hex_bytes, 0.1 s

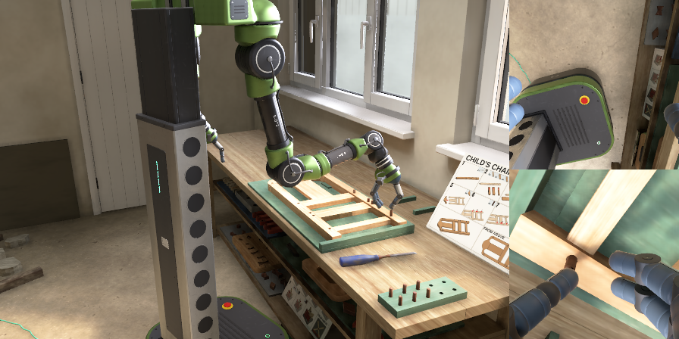R 454 700 1621, 0 100 1, -87 0 49, 24, tips 0 -21 145, 12 20 147, -12 20 147. L -230 660 2079, -1 100 0, 95 1 31, 111, tips 0 65 146, 12 -63 147, -12 -63 147. Base. Camera 774, -1 32 95, 100 3 0

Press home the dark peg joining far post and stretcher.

800800800800800800CED8008008008008008008008008008008008008008008001EB800800800800800800800800800800800800
